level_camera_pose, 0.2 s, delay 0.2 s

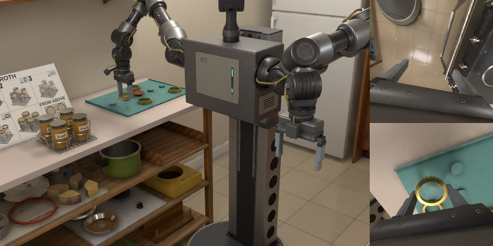R -320 726 2078, 0 100 0, -67 0 74, 71. L 287 573 1070, 0 100 0, 70 0 -71, 110. Base. Camera 801, -1 39 92, 100 4 0
R420681770500600500433500574071 L572643517500600500570500429110 B500500500

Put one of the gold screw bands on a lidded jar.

R415679764500600500428500570059
